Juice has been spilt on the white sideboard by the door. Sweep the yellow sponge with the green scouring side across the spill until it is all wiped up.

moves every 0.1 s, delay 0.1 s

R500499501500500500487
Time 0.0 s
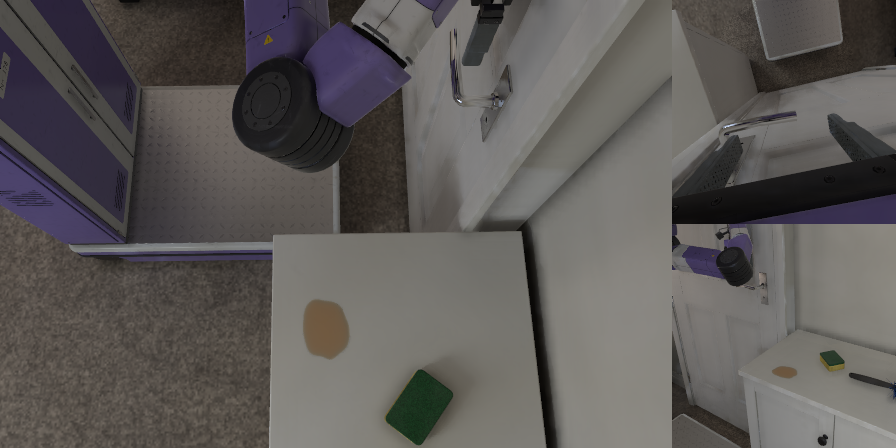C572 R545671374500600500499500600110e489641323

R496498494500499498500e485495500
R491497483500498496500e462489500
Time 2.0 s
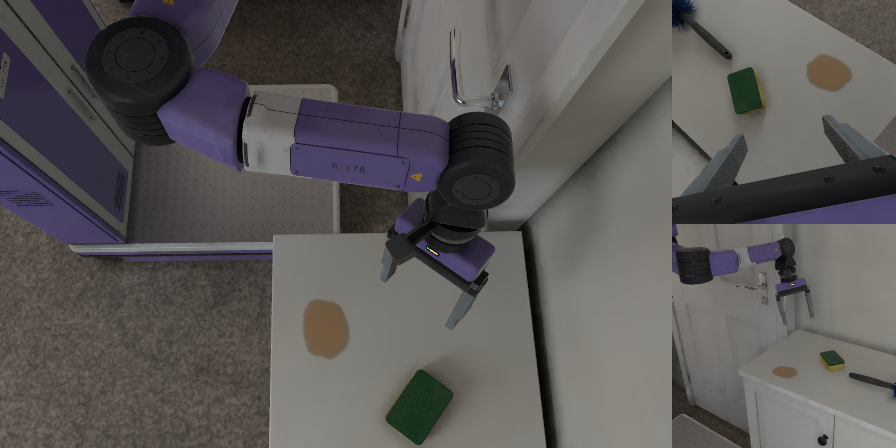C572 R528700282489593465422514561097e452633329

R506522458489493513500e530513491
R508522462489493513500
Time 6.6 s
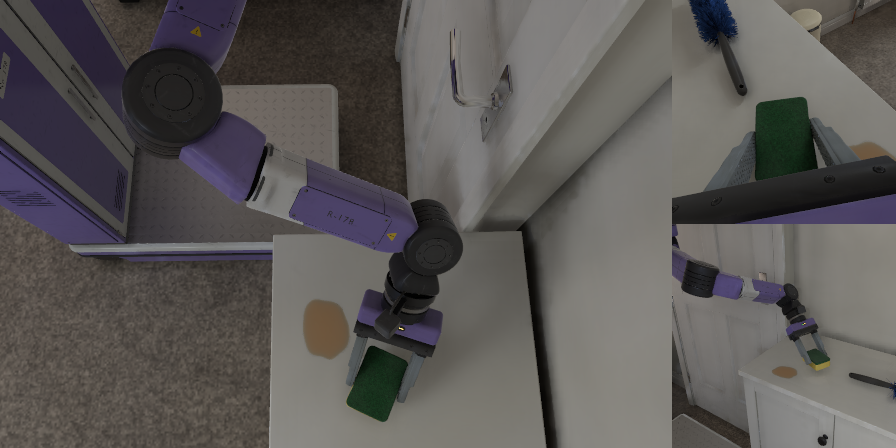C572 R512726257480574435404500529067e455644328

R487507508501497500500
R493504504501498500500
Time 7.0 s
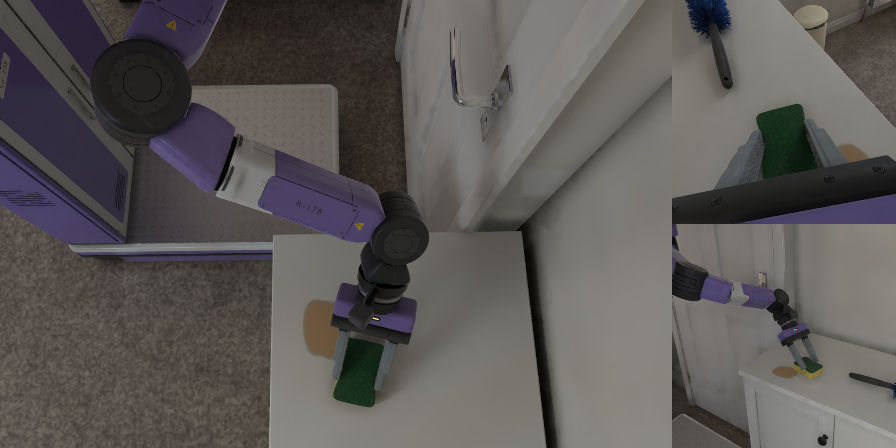C572 R507729259484574435403500524051e446644332

hold
R500499501500500500535
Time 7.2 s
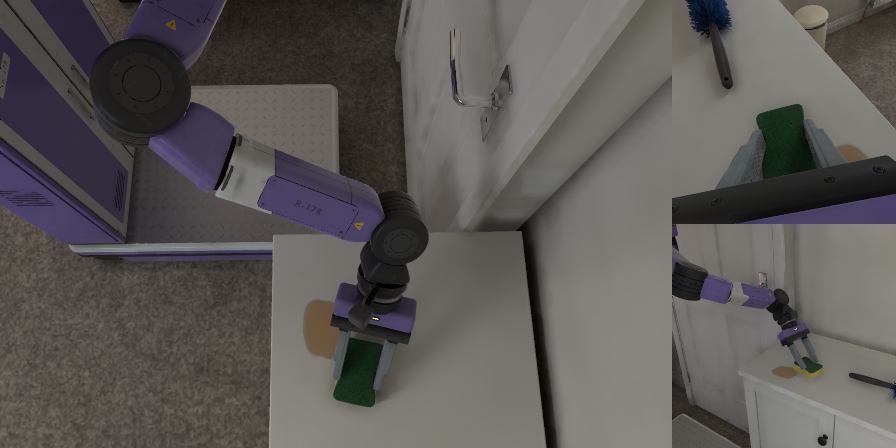C572 R507729259484574435403500524051e446644332

hold
hold
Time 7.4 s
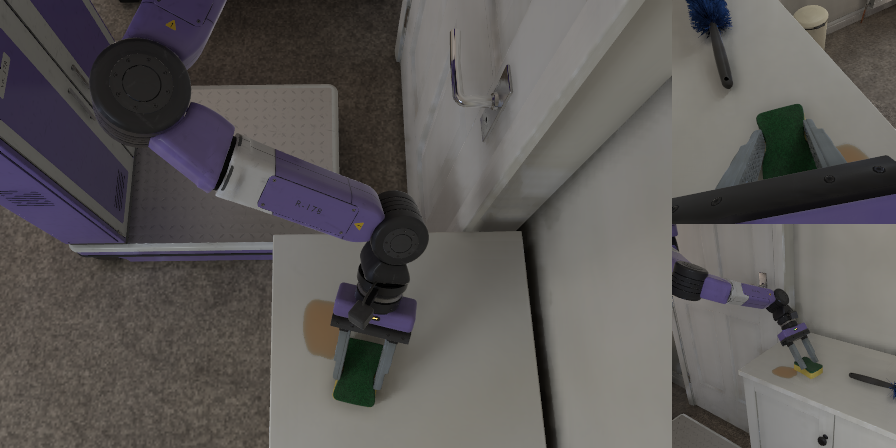C572 R507729259484574435403500524051e446644332

hold
hold
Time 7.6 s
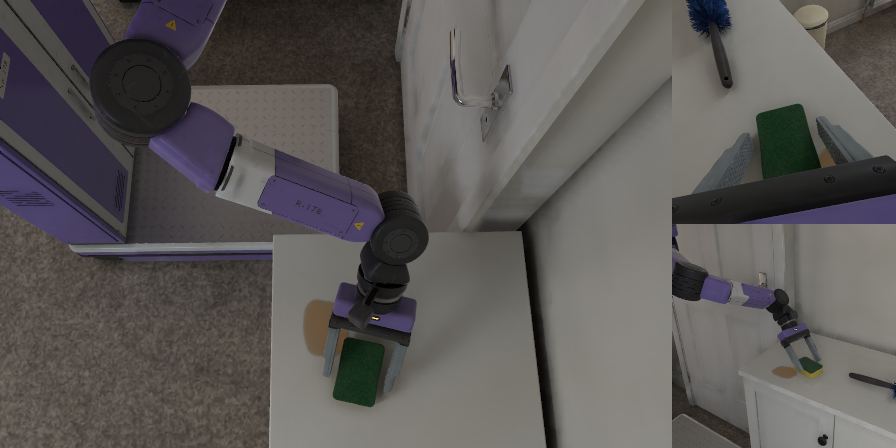C572 R507729259484574435403500524086e446644332

hold
hold
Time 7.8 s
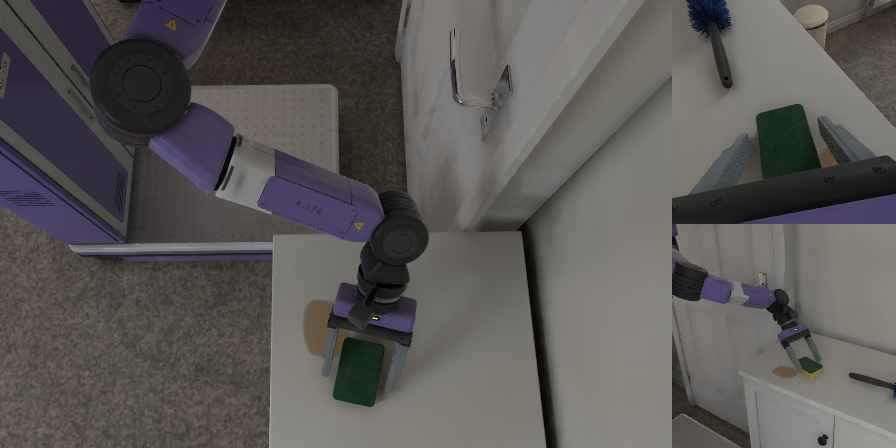C572 R507729259484574435403500524086e446644332

hold
R500503501497499500500
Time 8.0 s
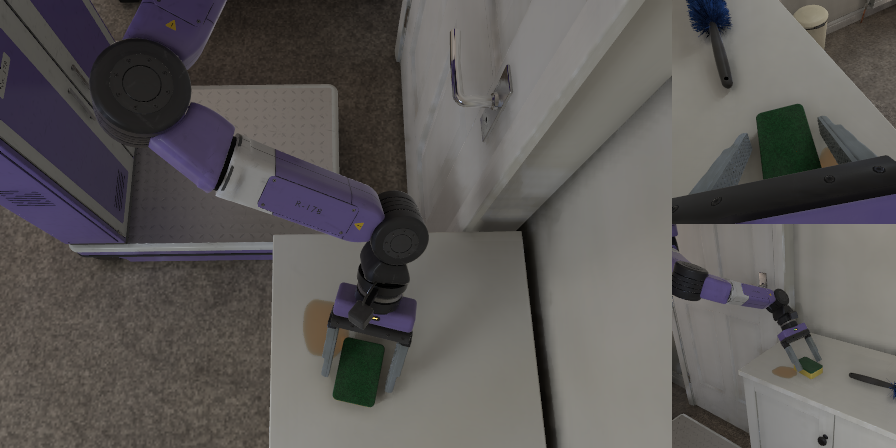C572 R507729259484574435403500524086e446644332

R501507502496498501500
R501507502497499501500
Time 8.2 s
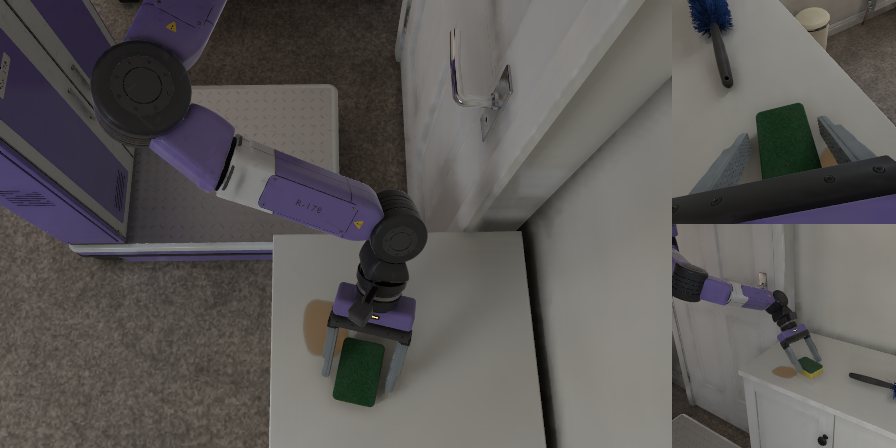C572 R508731260484572433403500523086e446645332

R500506501
hold
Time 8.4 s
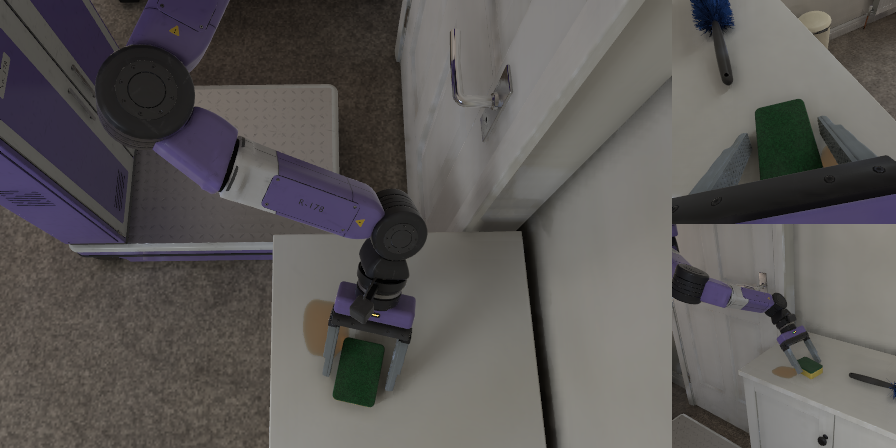C572 R508732260484571431403500523086e446646332

R500500501
R500499501500500500464
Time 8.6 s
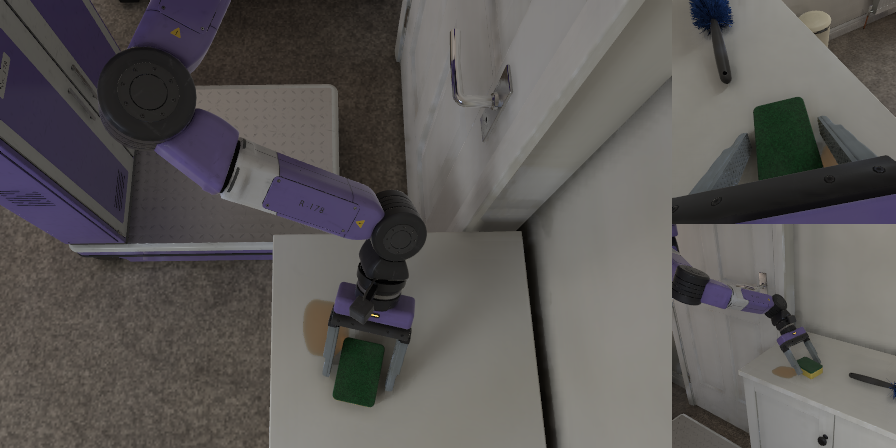C572 R508733260484571431403500523086e446647332

hold
hold
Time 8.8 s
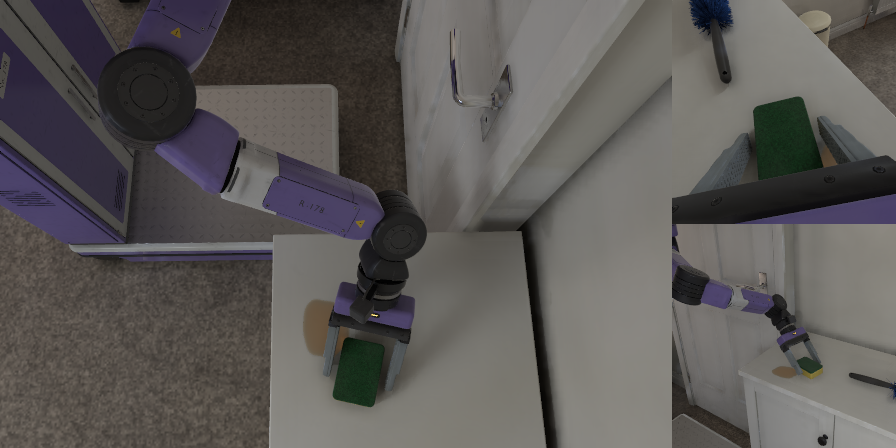C572 R508733260484571431403500523074e446647332

hold
hold
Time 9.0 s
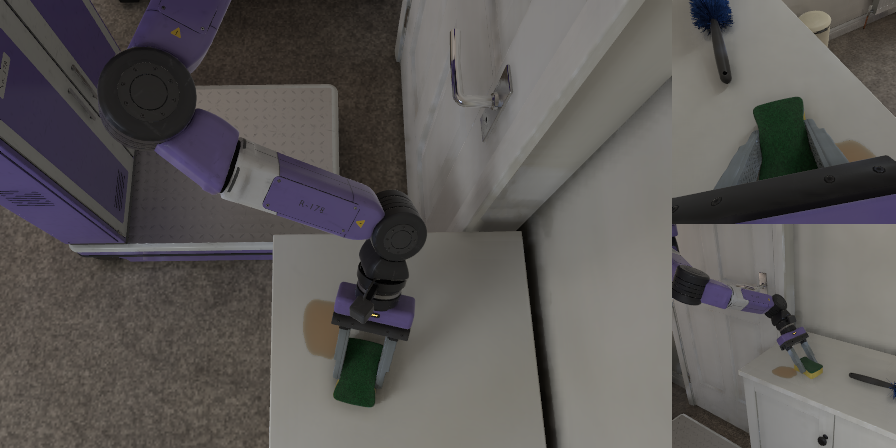C572 R508733260484571431403500523052e446647332

hold
R495501504
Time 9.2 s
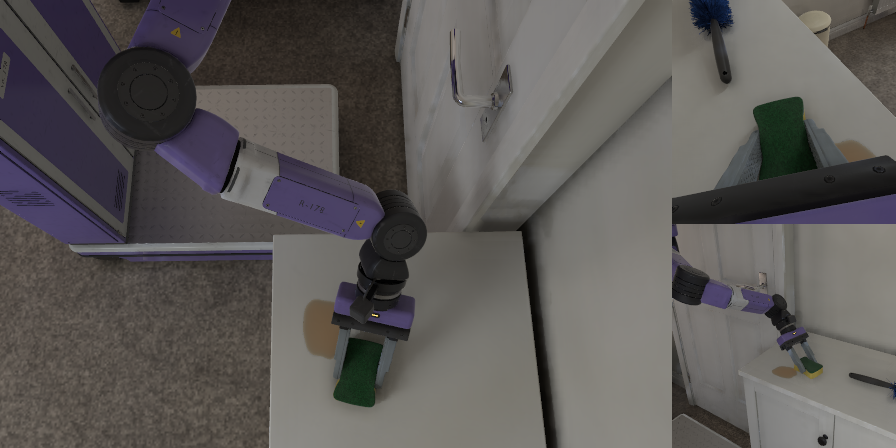C572 R508733260484571431403500523052e446647332

R488503508
R481502515
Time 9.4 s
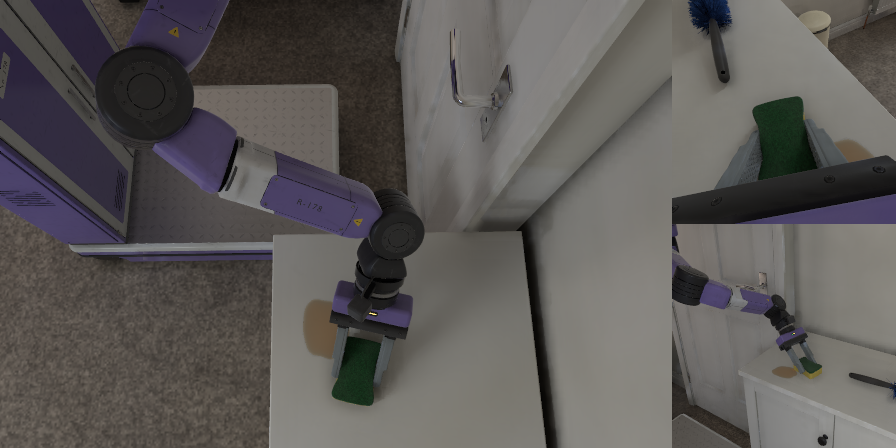C572 R506734261484571431403500522052e445647332

R475501523
R472501527e473494514
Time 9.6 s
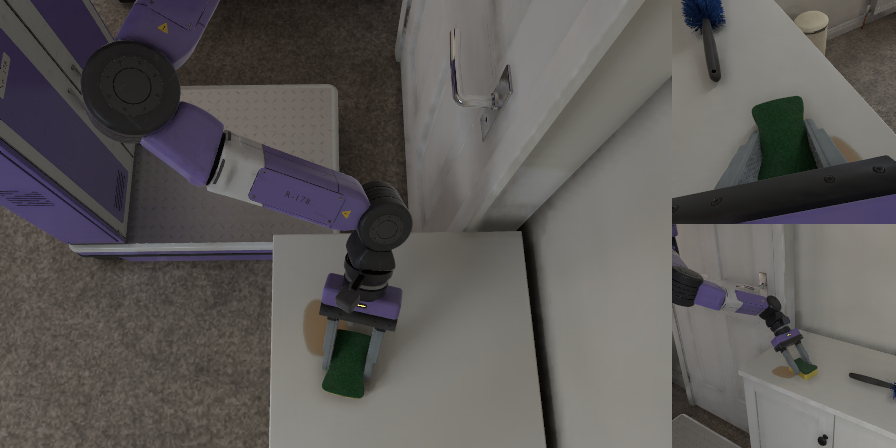C572 R502734264484571431403500522052e442647334

R472501527e473492515
R472501527
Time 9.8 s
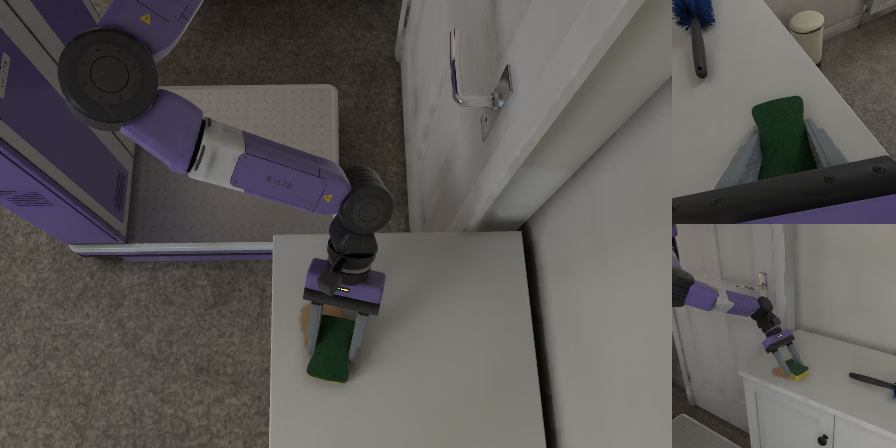C572 R496734270484571431403500522052e436646337

R474501526
R479501523
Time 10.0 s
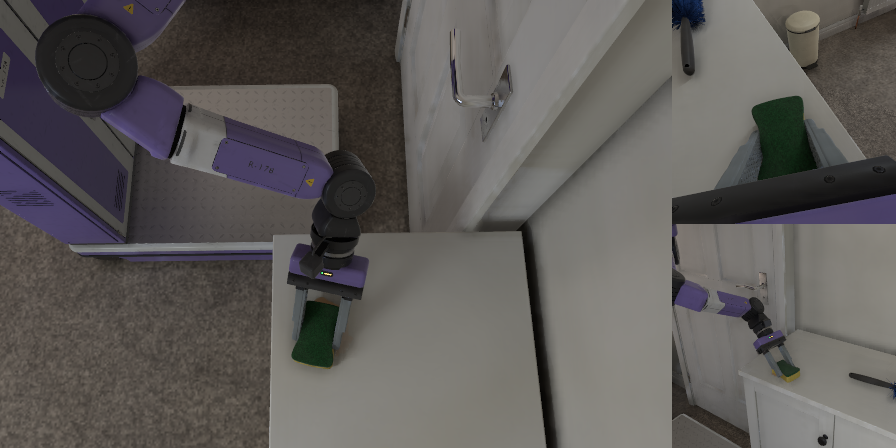C572 R490734276484571431402500522052e430644340

R485501520
R494501519
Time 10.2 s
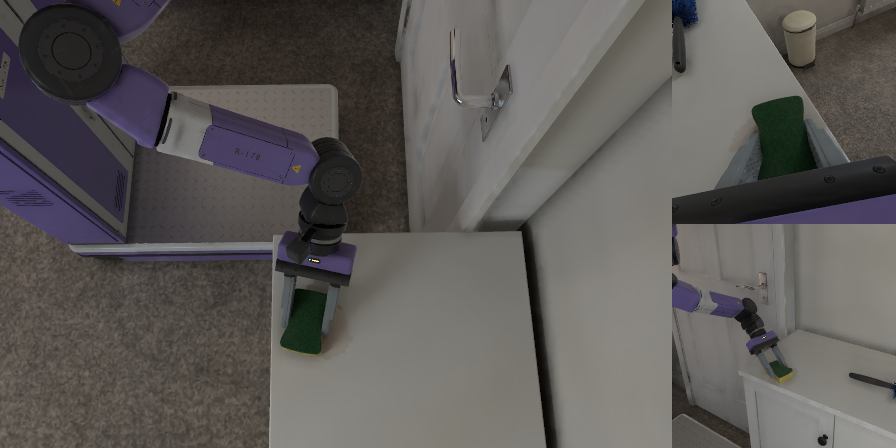C572 R486734280484571431403500522052e425644344

R502501518
R510501513
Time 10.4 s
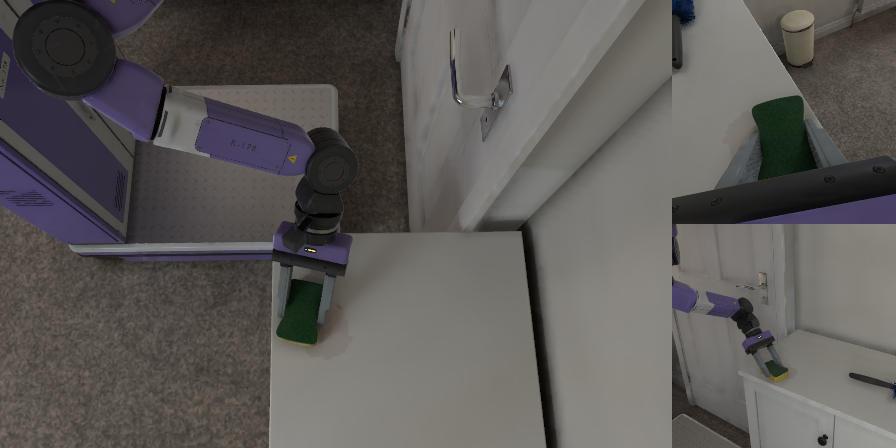C572 R486734284484571431403500522052e424644345

R516501506
R520501496
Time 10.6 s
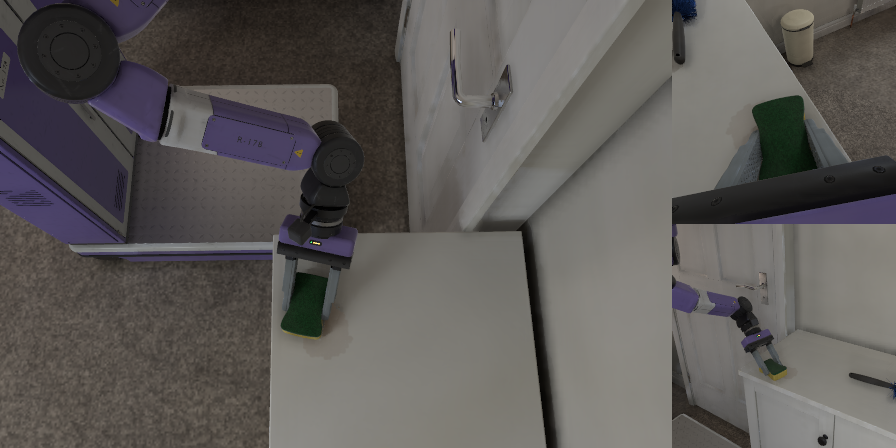C572 R488734286484571431403500523052e425645345

R523501487
R525500480
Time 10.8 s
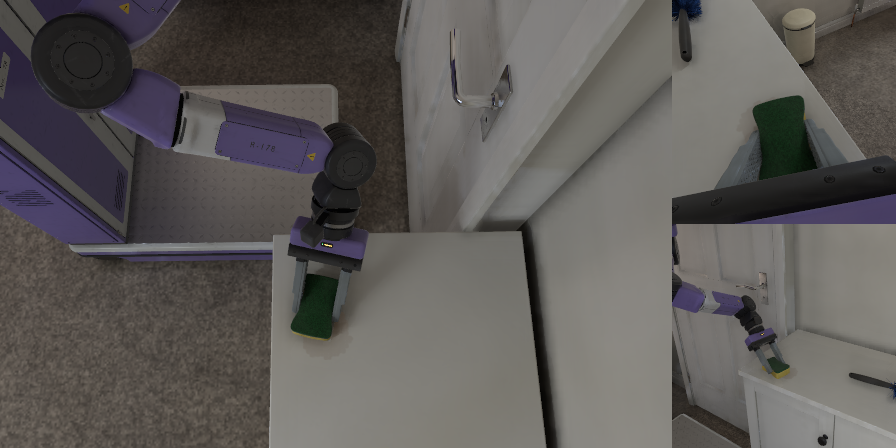C572 R493734284484571431403500523052e428646342

R526500476
R527500475
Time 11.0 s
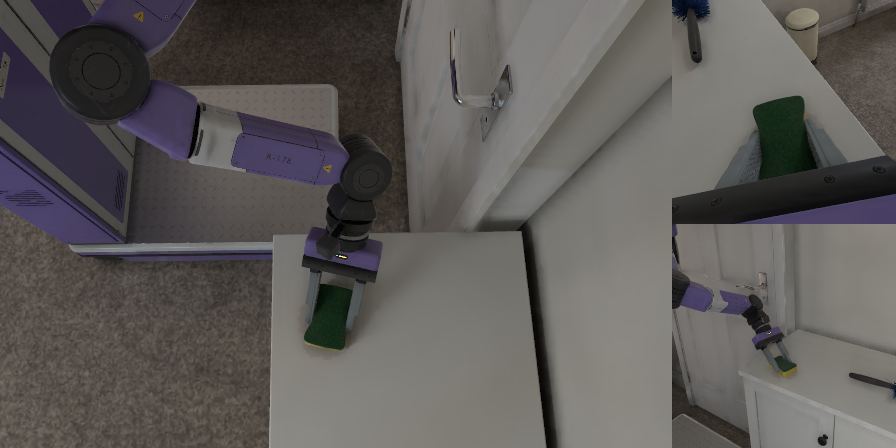C572 R498734279484571431403499523052e433646339

R525500477
R521499481
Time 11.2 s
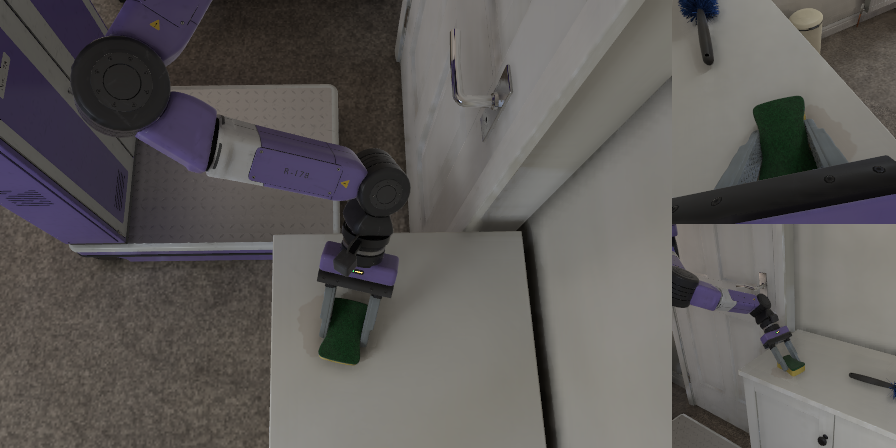C572 R504734274483571432403499523052e439647335

R517497485
R518492483500502499500
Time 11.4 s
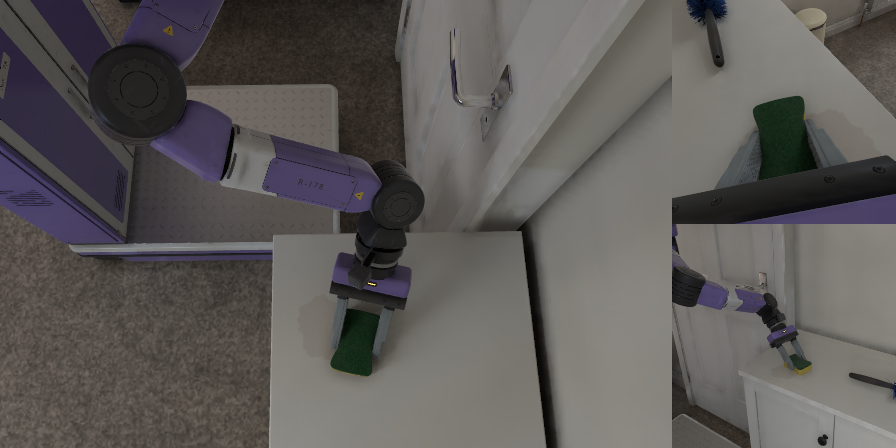C572 R508734270483571432403499523052e443648333

R519487481500505499500
R516487484500506500500
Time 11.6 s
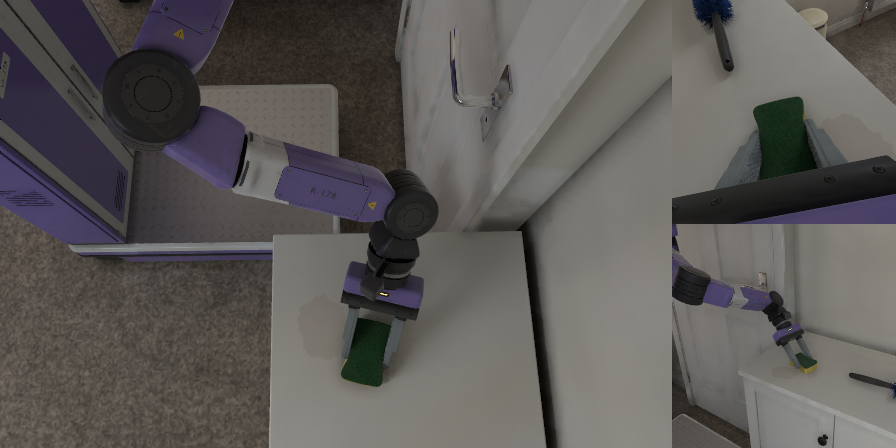C572 R512732266482571432403500525052e447648331

R511490489500505500500
R506494495499503500500
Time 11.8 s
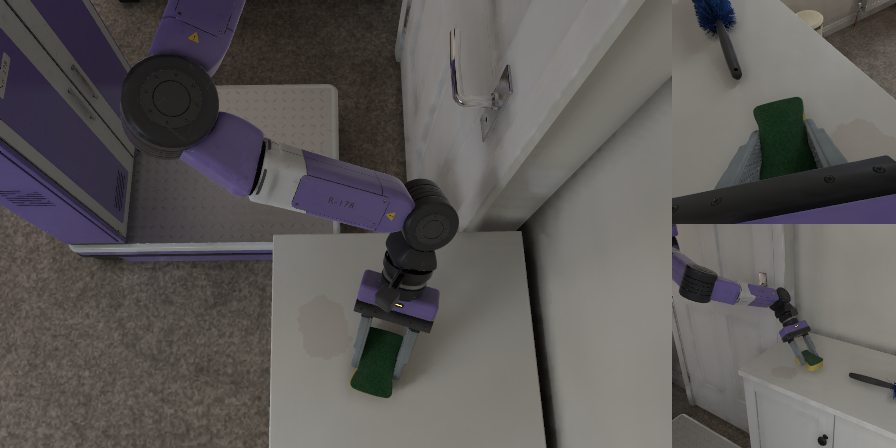C572 R515730263479572433404500530052e453647329

hold
hold
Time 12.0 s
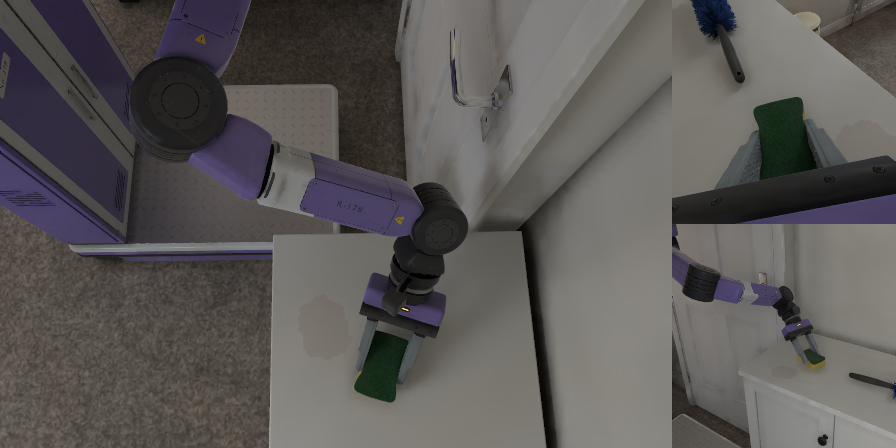C572 R516729262478571433405500531052e455647328

hold
R506495493500503500500
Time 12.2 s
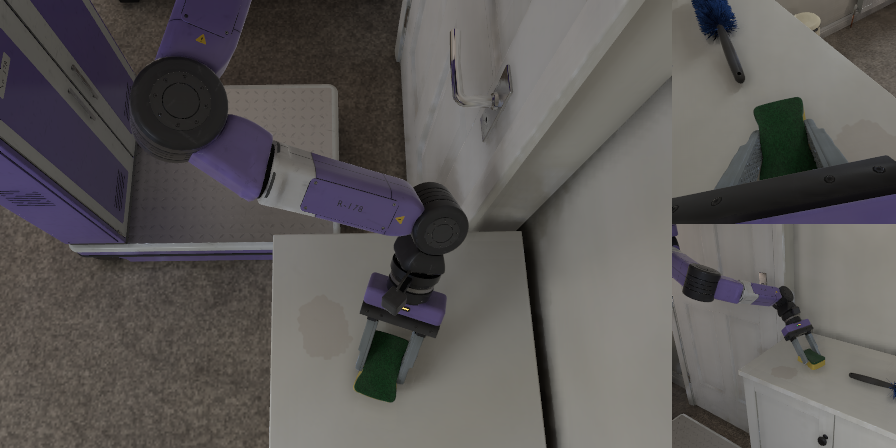C572 R516729262478571433405500531052e455647328

R514492485500506500500
R520494479500508500500
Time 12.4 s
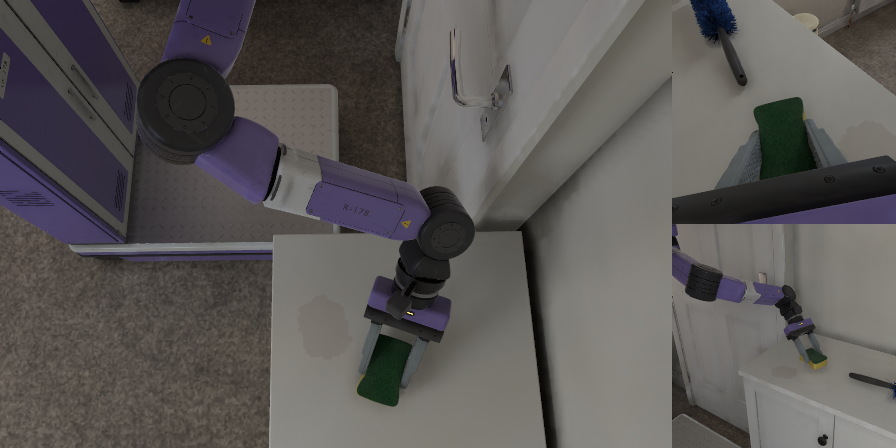C572 R518728259476571434406500534052e457647328

R523498476500509500500
R522504479500508500500
